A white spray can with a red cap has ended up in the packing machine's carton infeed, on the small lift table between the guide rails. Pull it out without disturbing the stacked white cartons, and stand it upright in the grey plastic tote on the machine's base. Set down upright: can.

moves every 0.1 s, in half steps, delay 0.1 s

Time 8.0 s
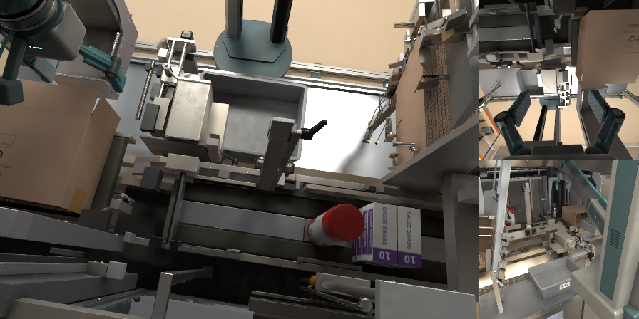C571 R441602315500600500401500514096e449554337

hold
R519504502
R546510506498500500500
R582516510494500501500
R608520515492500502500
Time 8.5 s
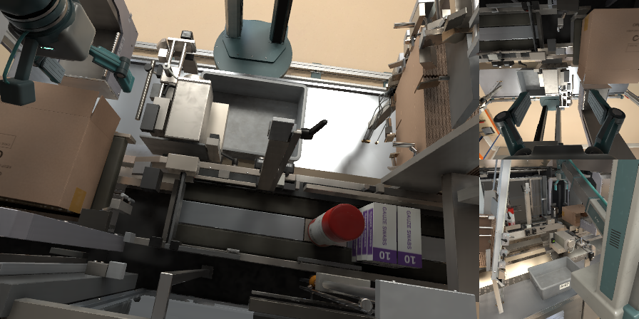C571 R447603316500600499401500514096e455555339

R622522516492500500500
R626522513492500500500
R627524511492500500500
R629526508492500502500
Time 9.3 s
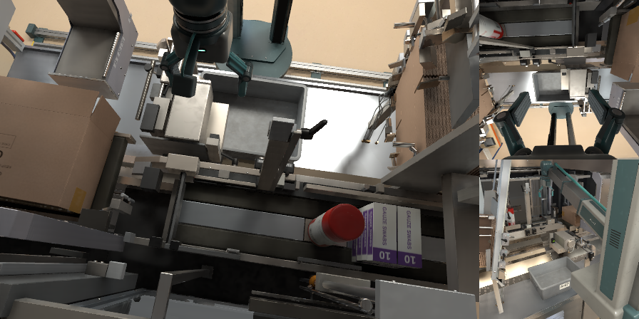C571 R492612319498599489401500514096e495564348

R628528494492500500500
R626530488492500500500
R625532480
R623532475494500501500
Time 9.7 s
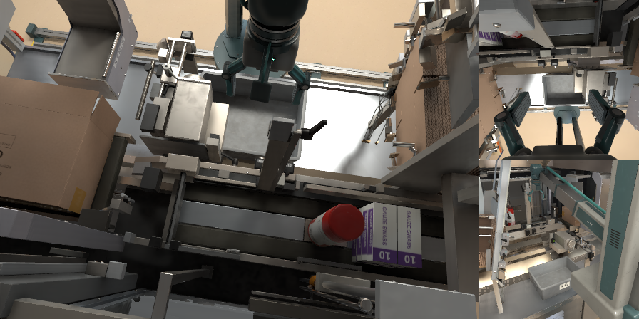C571 R514617317498599485401500514096e515569349

R621534465
R617536454
R609536437
R598538423
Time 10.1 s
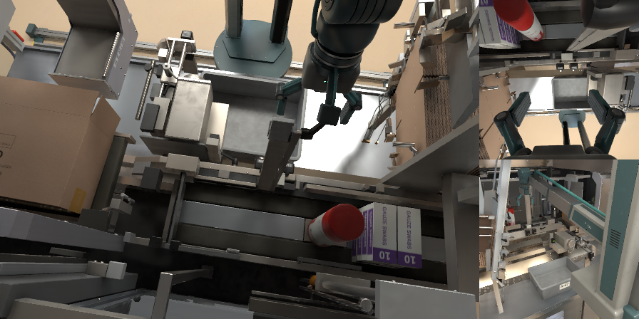C571 R535623309497598483401499514096e534575343

R578538407
R559536397
R538534393
R518526398
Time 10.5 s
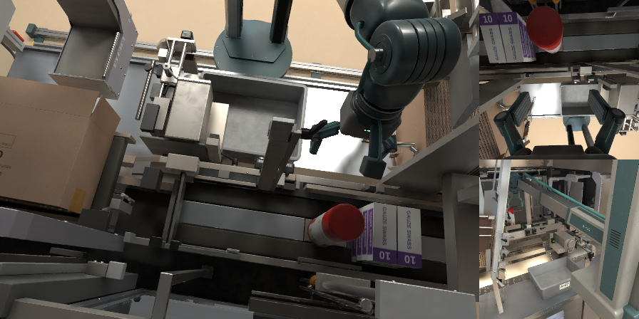C571 R546630292497599483401499514096e544580326

R503522413
R495514431
R496508454
hold
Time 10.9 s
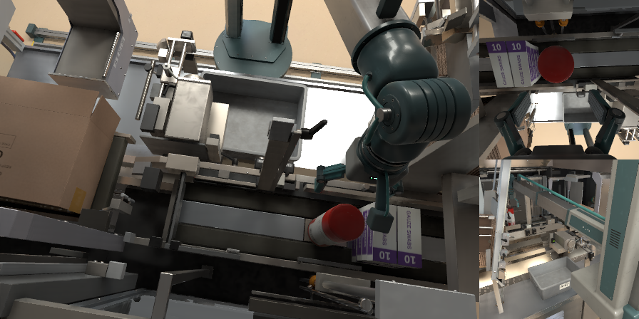C571 R546633279497599483401500514096e544582313

R500502492
hold
hold
R500520480
R499540459
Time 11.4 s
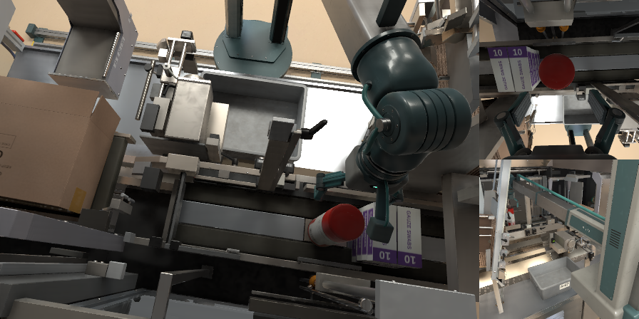C571 R546633278497598483401500514096e544583311

R498562447
R499570449
R498564466
R498552480
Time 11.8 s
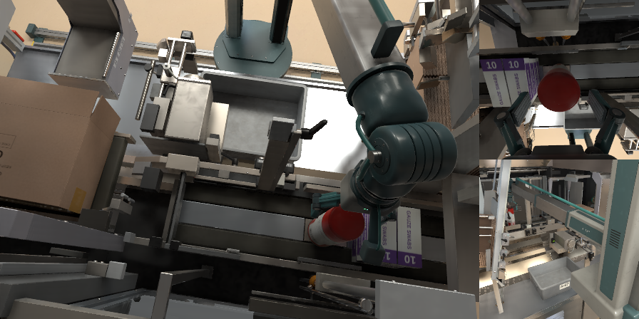C571 R546643269497599483401500514096e544593303

R498530490
R500514498
hold
R500500500500500500460
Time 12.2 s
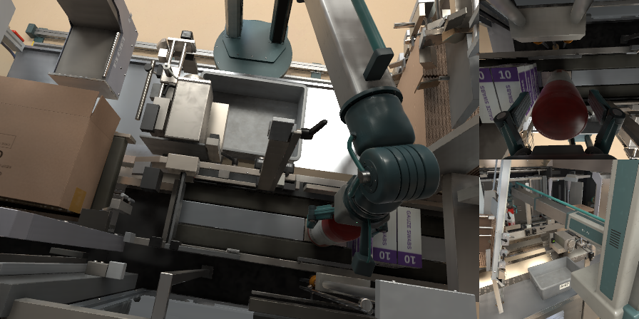C571 R546649267497598483401500514096e544596302

R500500500500500500460
R500500500500500500460
R500500500500500500460
R500500500500500500460
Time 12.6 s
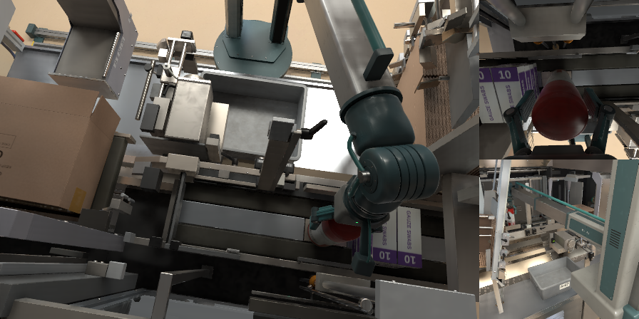C571 R546649268497598483401500514070e544596302

R500500500500500500460
R500500500500500500490
R500500500500500500490
R500500500500500500490
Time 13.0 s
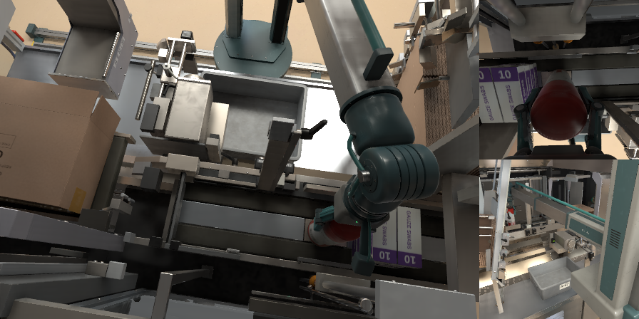C571 R546649268497598483401500514065e544596302

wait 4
R500476500
R500450502
R499418506
R499402513
R500404516
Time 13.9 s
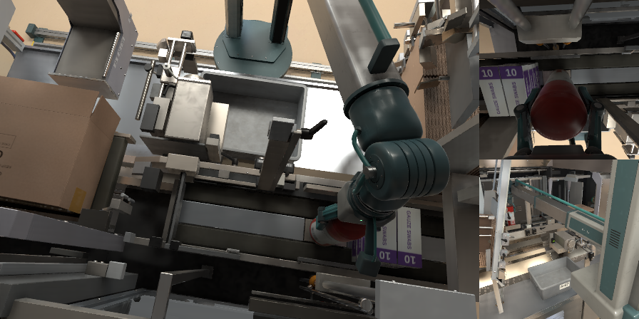C571 R546640268497598483401500514065e544586303

R502422520
R502452516
R502478510
R500492502
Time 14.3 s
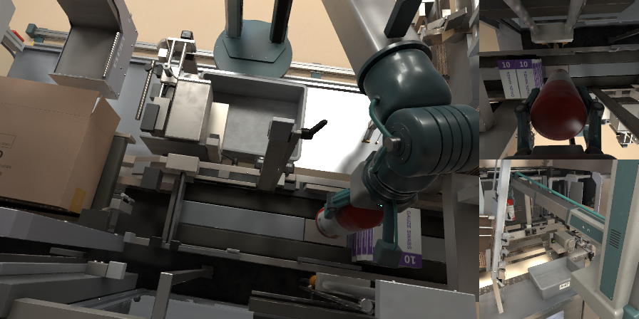C571 R546628271497598483401500514065e544577305

hold
hold
R505498532
R508498564
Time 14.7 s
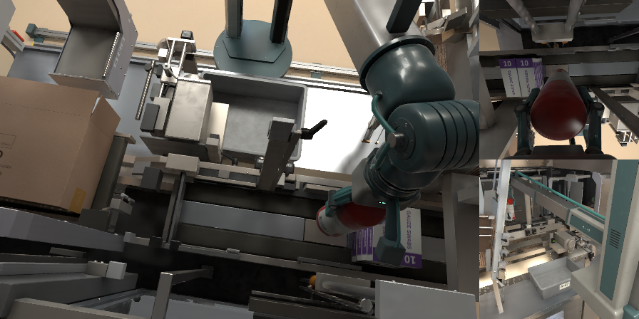C571 R546627272497599483401500514065e544577306

R514496601
R517494621
R517496629
R515498632
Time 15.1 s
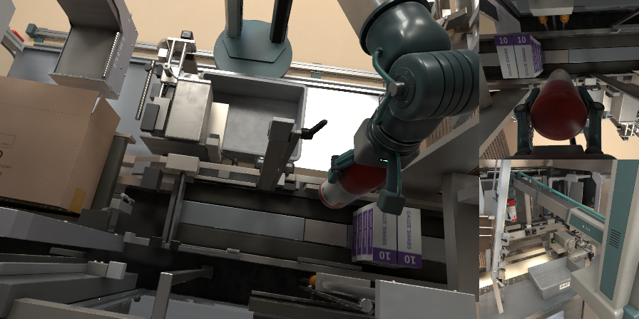C571 R549627291497598483401500514065e547577325

R515498634
R516500636
R512508635
R505518632
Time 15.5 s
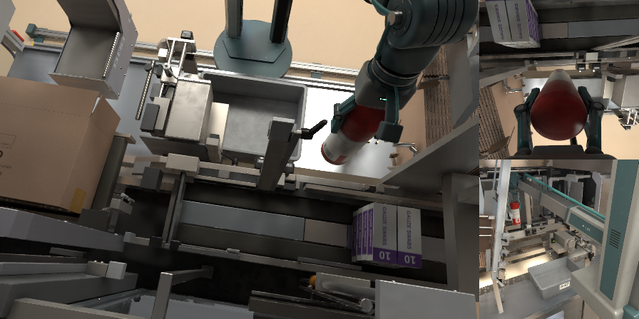C571 R552627314497598482401500514065e549578348

R496532628
R488544621
R478560613
R468574603
